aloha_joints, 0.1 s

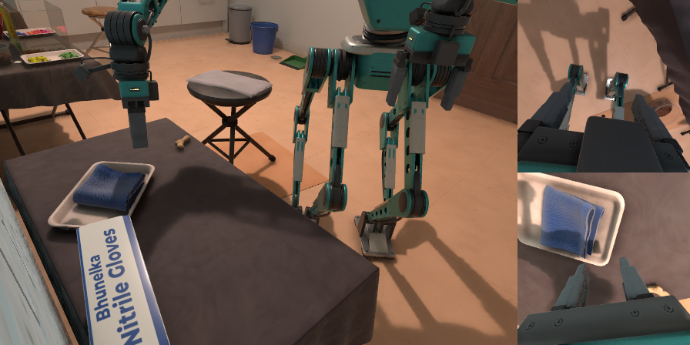R joints -4 74 -17 79 -100 57 57, 363 -557 86, 17 3 -98, -89 -43 -17, 48. L joints 67 15 -83 107 69 -97 90, 347 -9 204, 0 0 -100, 0 -100 0, 94. Torso joints 16. Camera 976 -285 432, -83 -2 -56, -6 100 5
[1.167, 0.259, -1.457, 1.865, 1.198, -1.685, 1.563, 1.00, -0.073, 1.290, -0.296, 1.387, -1.742, 0.999, 0.992, 0.51, 0.016]

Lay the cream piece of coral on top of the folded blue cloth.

[1.167, 0.259, -1.457, 1.865, 1.198, -1.685, 1.563, 1.00, -0.275, 1.415, -0.262, 1.498, -1.650, 0.881, 0.907, 0.51, 0.016]
